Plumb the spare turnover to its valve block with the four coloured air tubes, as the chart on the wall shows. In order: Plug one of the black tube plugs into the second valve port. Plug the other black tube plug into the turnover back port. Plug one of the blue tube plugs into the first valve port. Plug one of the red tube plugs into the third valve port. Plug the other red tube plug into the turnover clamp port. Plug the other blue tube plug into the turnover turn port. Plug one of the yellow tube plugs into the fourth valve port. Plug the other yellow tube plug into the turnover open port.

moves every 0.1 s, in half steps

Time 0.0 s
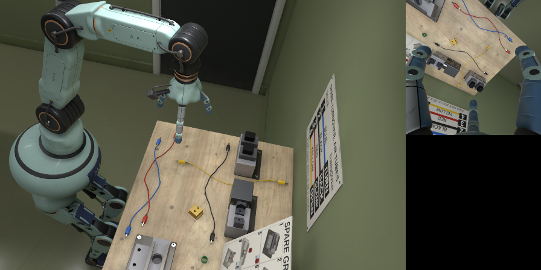C550 R506691425499600500511500599142t500418647i571541647m429541647e427644458

Rt500501500i499499500m501499500
Rt500502500i495497501m505497501
Rt500521506i480489506m520489506
Rt500529507i480489505m520489505
Rt500529506i480489504m520489504
Rt500533500i480488501m520488501
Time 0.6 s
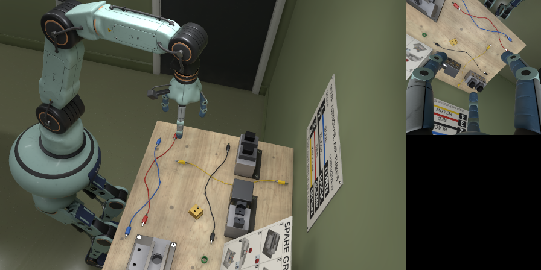C550 R506691425499600500511500599097t500446654i550529652m450529652e427644458

Rt500536494i480488500m520488500
Rt500536490i480489498m520489498
Rt500533484i482489496m518489496
Rt500530480i486492496m514492496
Rt500527477i490494496m510494496
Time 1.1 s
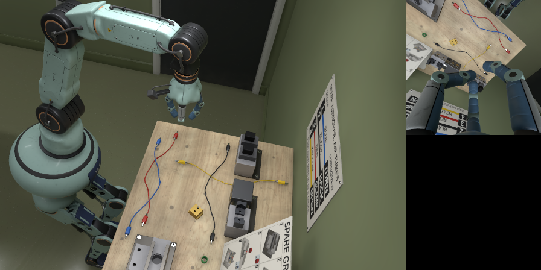C550 R506691425499600500511500599018t500501637i522512649m478512649e427644458

Rt500521478
Rt500517481
Rt500511480
R500506500t500506489
R500520500t500502494e500520500
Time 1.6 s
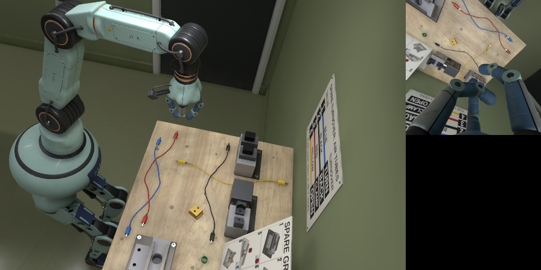C550 R506692425499600500511500599028t500528605i517509647m483509647e427644458

R500536500t500500496e502540499
R497548500t500499496e502550499
R497548500t500499497e498544501
R503548500t500500498e500542500
R503542500e500542500
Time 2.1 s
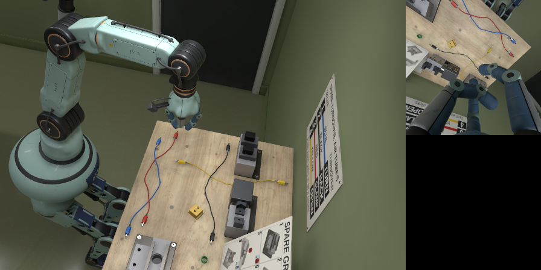C550 R506704425499600500511500599028t500528600i517509647m483509647e427656458

R500540500e500540500
R498534501t500500501e500540500
R500522500e503536500
R500508500t500500502
hold
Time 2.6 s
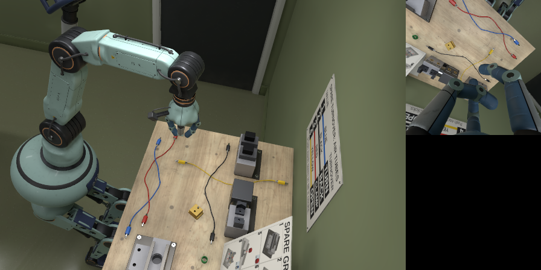C550 R506712425499600500511500599028t500528601i517509647m483509647e427665458

hold
Rt500500501
hold
R505508493503508500500
R514526479507522499500
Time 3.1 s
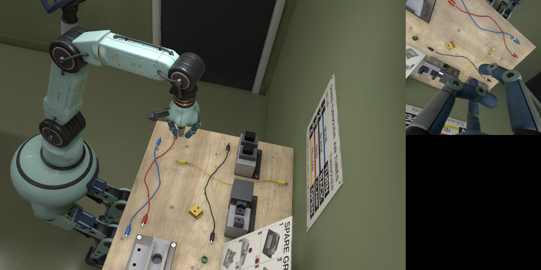C550 R506713424499600502516498599028t500528602i517509647m483509647e428665458

R524548463512538496500
R531564449516550495500
R533570442519558492500
R535574441518562488500
R533576440516564485500
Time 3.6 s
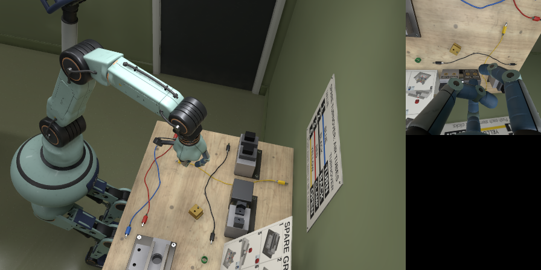C550 R515731410511598515561481577028t500528602i517509647m484509647e435668450

R535574441515562483500
R533574442513562484500
R536576443511564481500
R534574444508562478500
R534576447505564478500
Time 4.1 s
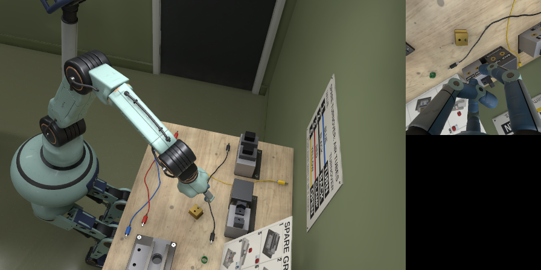C550 R525751394535593513588462529028t500528603i517509647m484509647e439671443

R534578450504564479500
R538582454502564477500
R532574466498558478500
R523554484496542485500
R512532496497526490500
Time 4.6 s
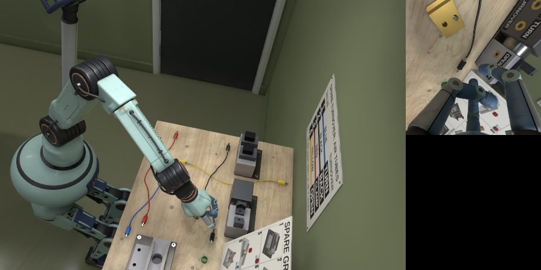C550 R534769385551586492584448486028t500528603i517509647m484509647e443674441

R506516501
hold
hold
hold
R508508504
R518518506
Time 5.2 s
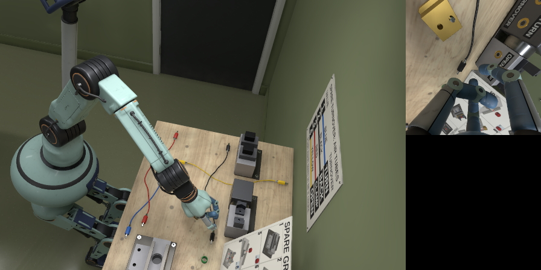C550 R535770385552585490583447484028t500528602i517509647m484509647e444674441

R526528507
R526532507
R518538506
R511542504
R504534502
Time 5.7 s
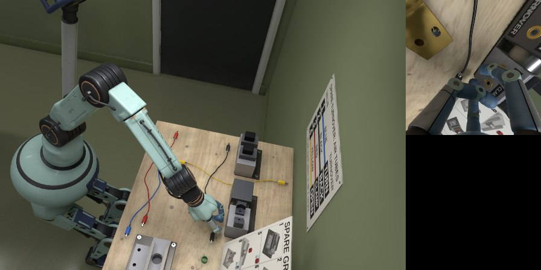C550 R540780387552585490583447484028t500528602i517509647m484509647e450679438

R503518500
R500506500
hold
hold
hold
R500502500
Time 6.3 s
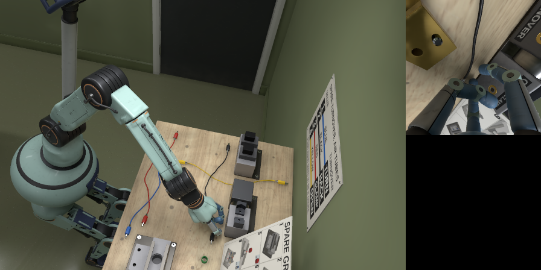C550 R540782387552585490583447484028t500528602i517509647m484509647e451679438

R500506500
R500508500
R500510500
R500510500
R500500500
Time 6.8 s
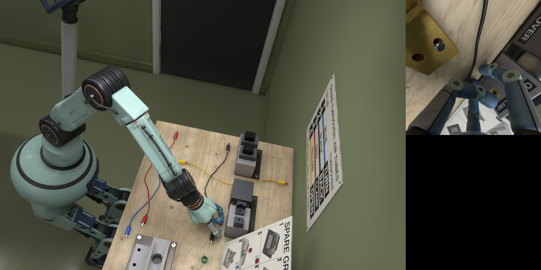C550 R540784387553584490583447484028t500528603i516510647m484510647e451680437

Ri501499500
hold
hold
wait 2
R487500497
R473498496
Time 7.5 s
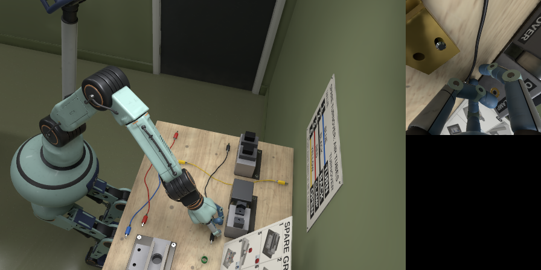C550 R539784387552585490583447484028t500528603i517510647m484510647e451680437

R468498495500500503500
R469500494
R469502494i499500500
R471496495500502500500
R480476498500508500500
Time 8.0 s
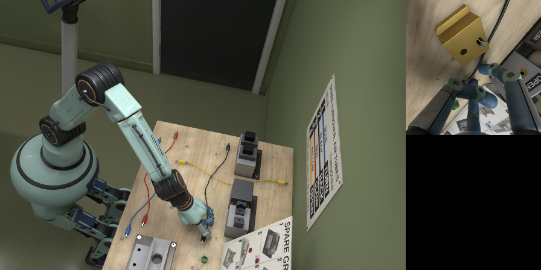C550 R531783385552585489583447483028t500528602i517509647m484510647e447677438

R494456499500516500500
R500460500501532502500
R500472500501546502500
R501480502501552502500
R501484502501552502500
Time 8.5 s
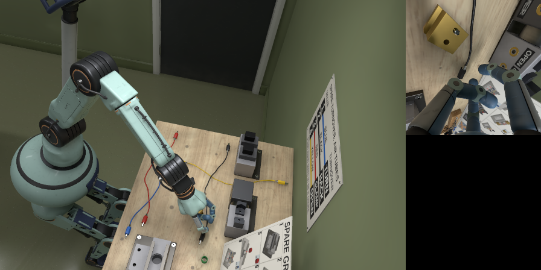C550 R530775385545586475575449458028t500528602i516509647m484509647e443673444

R502486499501554502500
R500488497501558502500
R500488497501566502500
R502486496500570500500
R503486495500572500500
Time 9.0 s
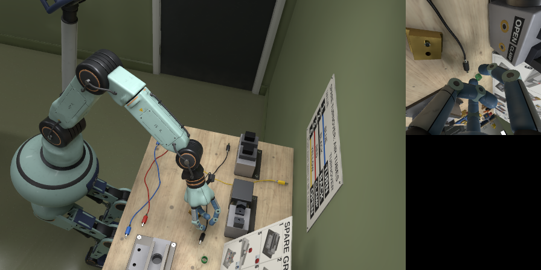C550 R529771384524586456541450424028t500528603i516509647m484509647e447674447

R502488496500562500500
R500492497500546500500
R500496500500526500500
R500498500500510500500
hold
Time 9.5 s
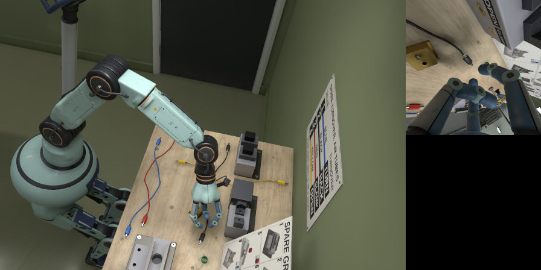C550 R529769383506586450512450414028t500528603i516509647m484509647e453678447

hold
R502502499503500500500
R499512496511506501500
R498524494521514501500
R498536491527518501500
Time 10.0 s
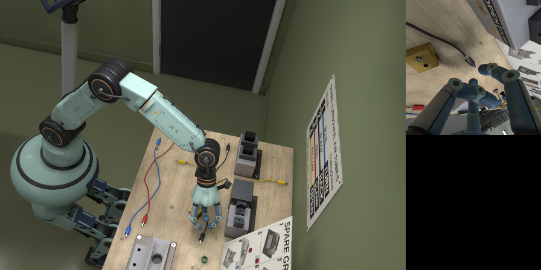C550 R529771382504590457507457410028t500528602i516509647m484509647e454680444

R498542491527516501500
R498546491518510501500
R499544493507504499500
R500532497502502499500
R499518498
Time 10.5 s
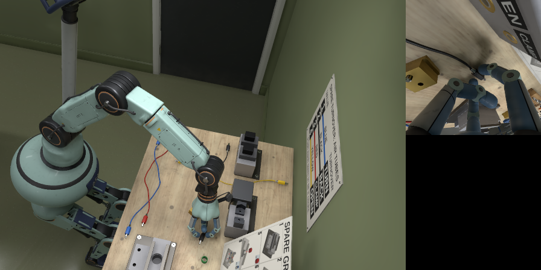C550 R528782381500595469500469405028t500528603i516509647m484509647e459685439

hold
hold
R502504499i501501500m499501500
Rm498501501
R500502500i502502500m498502501
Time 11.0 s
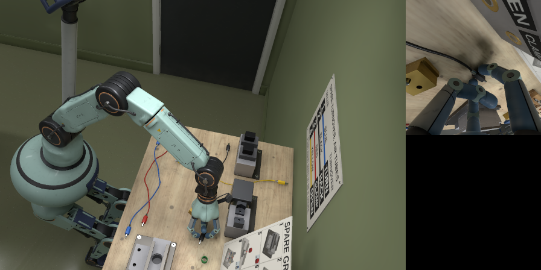C550 R528783381500595469499469405028t500528603i517510646m484509646e460686439

R500500500i502502501
R500498500i500500501m497503502
R500496500i499499500
Rm499501501
Rm501499499
Rm502498499
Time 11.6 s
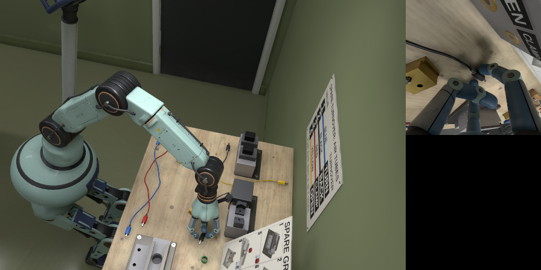C550 R528783381500595469500469405030t500528603i517510647m482512648e459685439

Ri490494498m509494500
Ri483490491m517490491
Ri483490490m517490490
Ri483492489m517491490
Ri481496489m518494489
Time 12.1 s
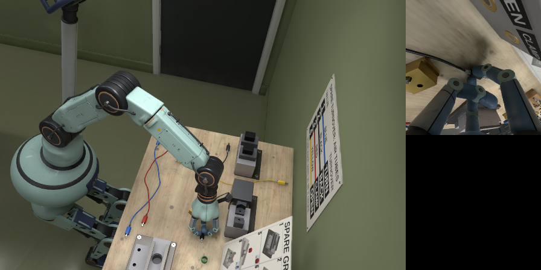C550 R528783381500595469500469405017t500528603i510501643m488502644e459685439

Ri481498489m519497489
Rt500500498
hold
hold
hold
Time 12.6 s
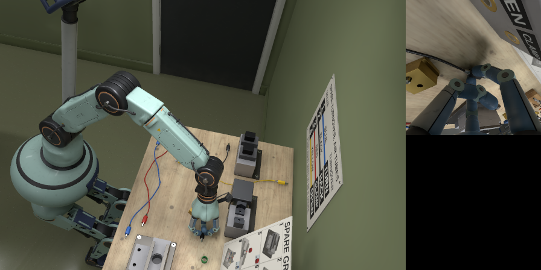C550 R528783381500595469500469405017t500528601i510500643m489502644e459685439

R500478503
R500454503500502500500
R499432506500504500500
R496422508500506500500
R486418511500508500500
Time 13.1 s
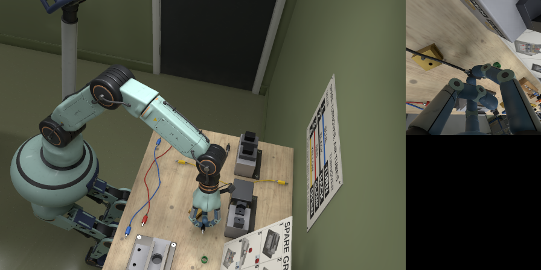C550 R528767382499595469496469405017t500528601i510500643m489502644e456682441

R470424511500510500500
R446450513501512502500
R429482514501516502500
R421506510501522502500
R420524506501526502500
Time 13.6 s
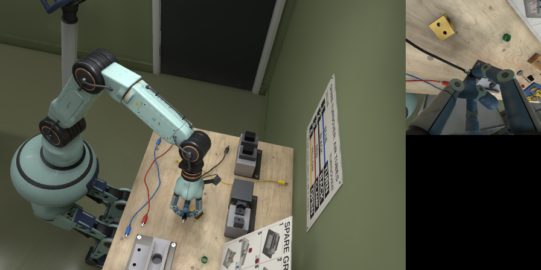C550 R511760385495595470482470406017t500528601i510500643m489502644e444673447

R426538501500528503500
R431544497498530501500
R448538496500524500500
R465524498501516502500
R483512498501508502500
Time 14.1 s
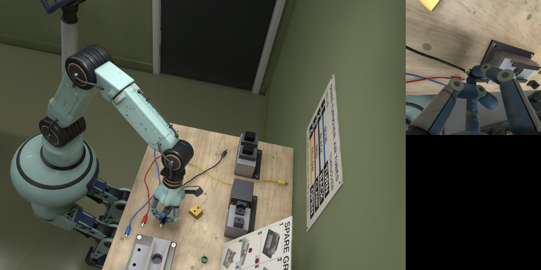C550 R496769385488595472463469412017t500528601i510500643m489502644e440671448

R494504499
R500500500
hold
hold
hold
R499510498
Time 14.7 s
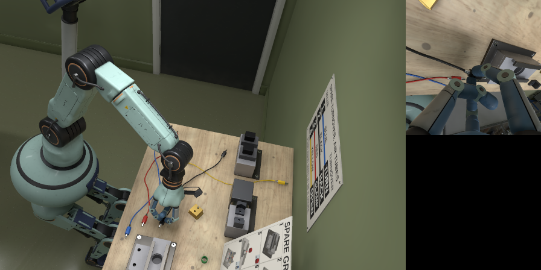C550 R496769385488595472463469412017t500528601i510500643m489502644e440671447

R499522498502500499500
R497532497505500496500
R496538498506500498500
R495540497506498498500
R496540495506498498500
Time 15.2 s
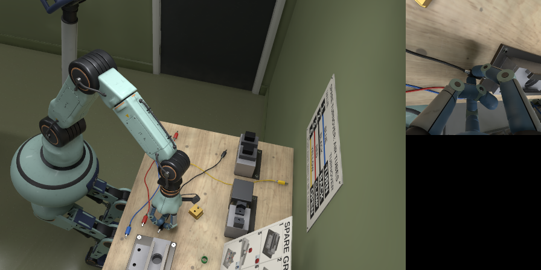C550 R495779384490597476463474411017t500528601i510500643m489502644e442672445

R497528497
R499518498503500497500
hold
hold
hold
Rt500500501i508505499m492505499
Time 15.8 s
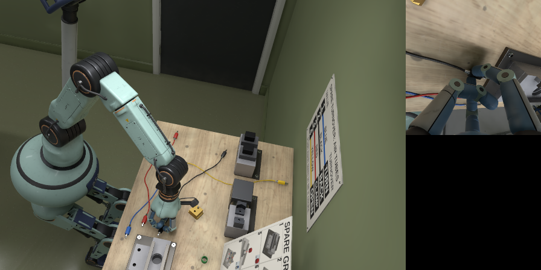C550 R495782384491597478463476410017t500528601i510500643m489502644e443673443

hold
Rt500500502i508504499m492504499
Ri509506501m493504501
Ri503505503m499503502
Rt500500498i499503504m502502503
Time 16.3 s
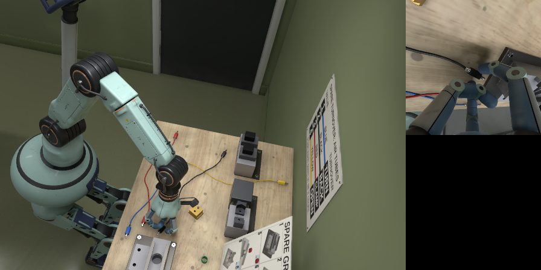C550 R495782384491597478463476410032t500528603i520507643m480508644e443673443

Ri496501503
Ri497501502
Rm502500501
hold
Rt500500501
hold
R500496500500498500500t500500502
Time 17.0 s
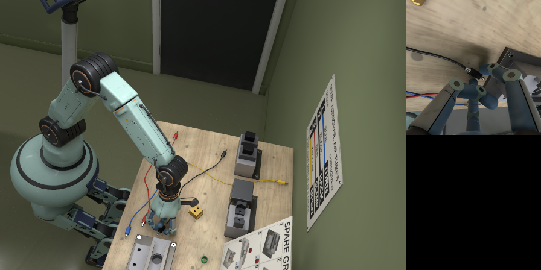C550 R495782384491597478463476410029t500528601i517510646m483509647e443673443

R500474503498494501500t500500501
R501448504498486501500
R509430518496466501500
R521428532494448502500
R532444549493438501500
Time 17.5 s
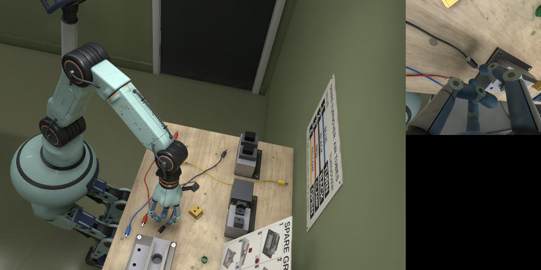C550 R497770386495596474480474406029t500528602i517510646m483509647e436669450

R539466558493432501500
R540480563492428499500
R542488564492428499500
R540492563493430498500
R543494563493428495500
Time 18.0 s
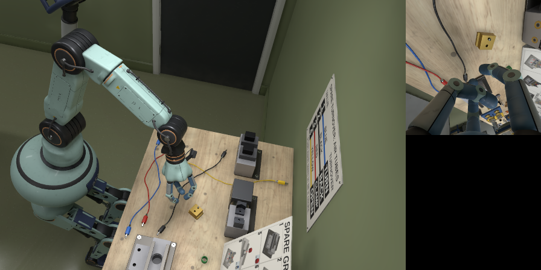C550 R509762404516594470546466418028t500528602i517510646m483509647e428665457

R543496563495428494500
R542498564495428494500
R543498563497428493500
R544500564497428493500
R545500562498428491500
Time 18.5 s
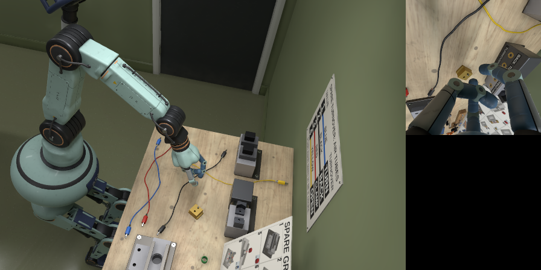C550 R521762422538591484584459466028t500528602i517510646m483509647e425664459

R545502562499428493500
R545502562501430492500
R546502563502428490500
R547502562502428490500
R548504559504428492500
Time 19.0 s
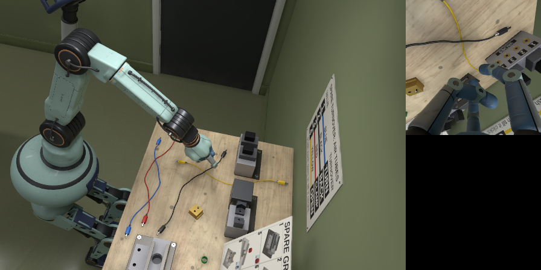C550 R534762440546588512584453525028t500528602i517510646m484509647e432666457

R548506559507428492500
R547508562508428494500
R549514563508428494500
R548522559508432494500
R533532540506452495500
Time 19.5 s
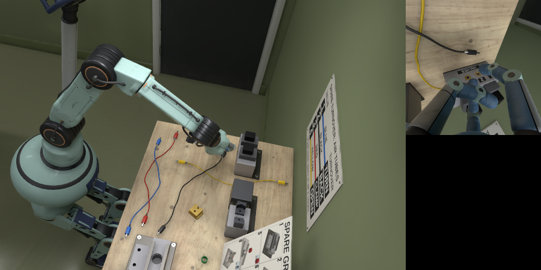C550 R546765457532584544549446568028t500528602i517510646m484509647e450675452

R516534520504474499500
R503522507
R501508502502498499500
hold
hold
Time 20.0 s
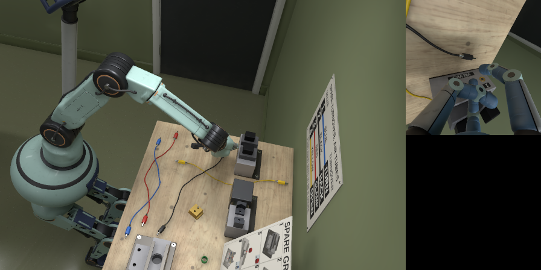C550 R548770460527583549540444573028t500528602i517510646m484509647e456679451

R499512498497498503500
R496524498493498503500
R497534500493498503500
R498540501493496503500
R500546503
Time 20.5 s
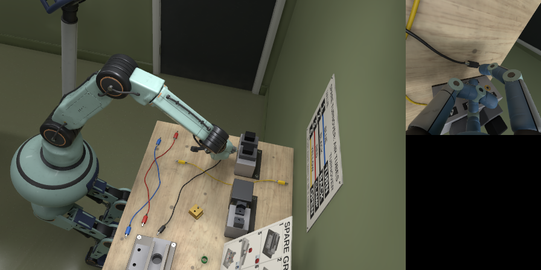C550 R547777460523586545540449576028t500528602i517510646m484509647e458681451

R503542503
R501530504
R501516502
R500506500
R500502500
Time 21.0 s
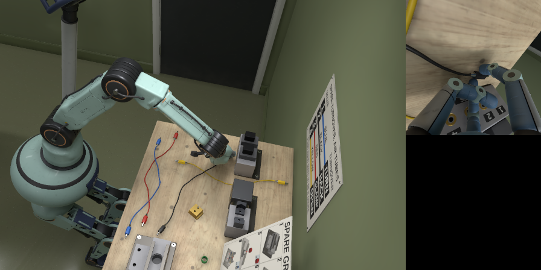C550 R547784460523586545540450577029t500528602i517510646m484510647e461683451

Ri499499500
Ri499499501
hold
R500500500i499499501
hold
R501500502i500499500
Ri501499499
Ri501499498
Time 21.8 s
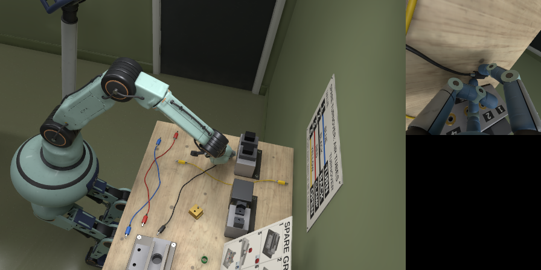C550 R547783461523586545540450577028t500528602i516509647m484509647e461683451

R500500500i501500498m503498500
Ri486492494m516491491
Ri483491490m517490490
Ri483492489m516491489
Ri482494489m517494489
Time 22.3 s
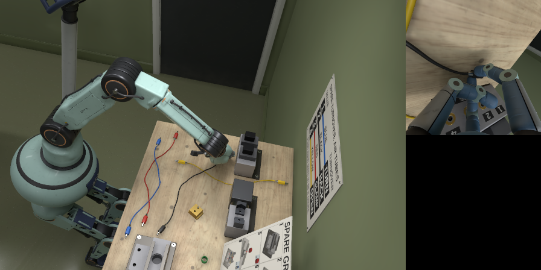C550 R547783461523586545540450577018t500528602i512502643m489502643e461683451

Ri481498489
Rt500500499i480499489
hold
Rm518497490
Ri481498489
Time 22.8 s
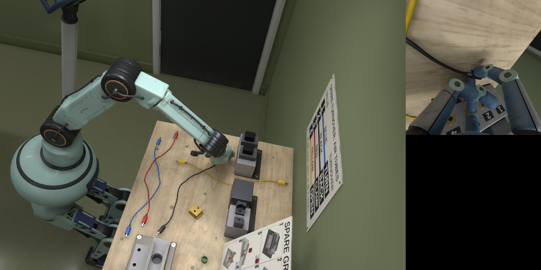C550 R547783461523586545540450577018t500528601i511503642m489501643e461683451

hold
hold
hold
R500490500500518500500
R497478500498536501500
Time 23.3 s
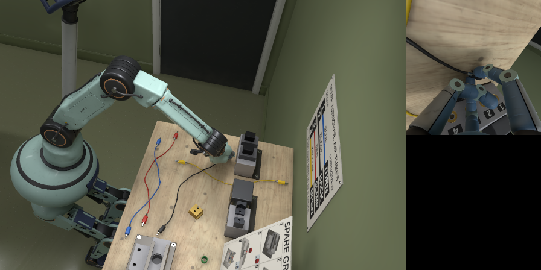C550 R548782460527587542546450573017t500528602i510503642m489500643e460682451

R494464499497552503500
R494458499497564503500
R496456498497568503500
R496454501498570504500
R497456503498568504500
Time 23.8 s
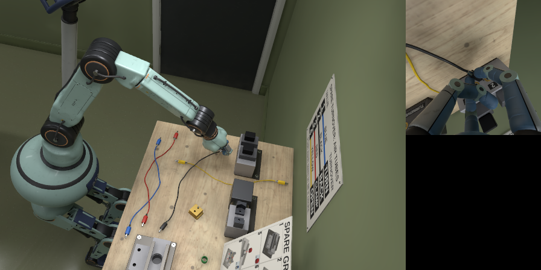C550 R547771460542589518581454535017t500528601i509505642m488499642e446672458

R497460505499568506500
R497468513501570504500
R498476520501568504500
R499486521500554503500
R498494517501536502500
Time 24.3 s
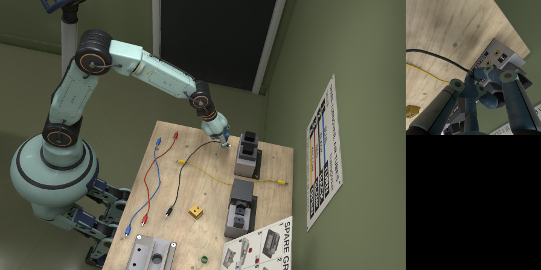C550 R546764463543590494589457487017t500528602i509505642m488499642e440670463

R498500510501518502500
R500500503
hold
hold
R491500502500482503500
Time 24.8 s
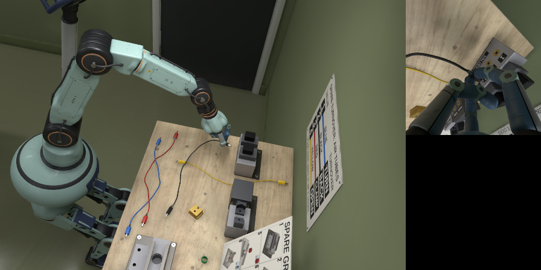C550 R546764464542590493589457484017t500528601i509505642m488499642e441670463

R484500505499464506500
R476502509499448506500
R472506510499436508500
R475520510499430508500
R481540508498430507500
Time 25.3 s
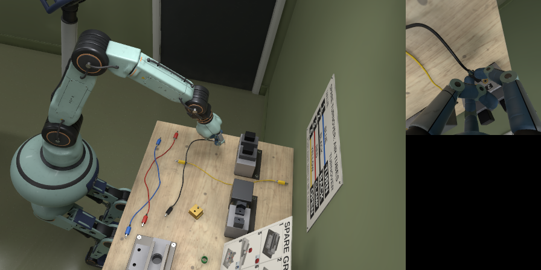C550 R539767467534593513587463533017t500528601i508506641m488498642e439669461

R490562503497438505500
R496576501497448505500
R500566500497462505500
R500544500497476503500
R500520500498488501500
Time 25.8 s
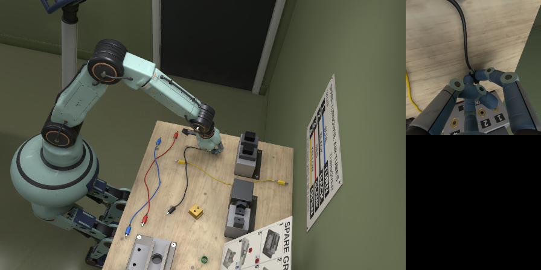C550 R538783467524595522570468564017t500528601i506508641m490496641e450675459

hold
R500500500
hold
Rt500500501i502501499m497504500
Ri508504499m492505499
Rt500500499i508504499m492505499
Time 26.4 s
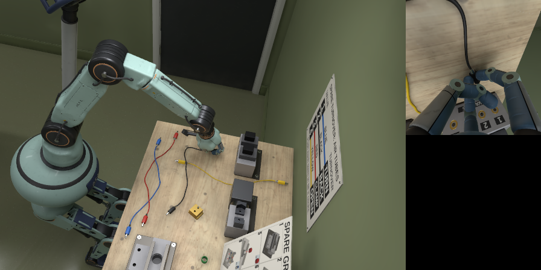C550 R538783467524595522570468564020t500528602i508510640m487498641e450675459

Rt500500498i508504499m492504499
Ri508503503m494506503
Ri503499504m499507505
Rt500500501i498496503m504505504
Ri497496502m503504503
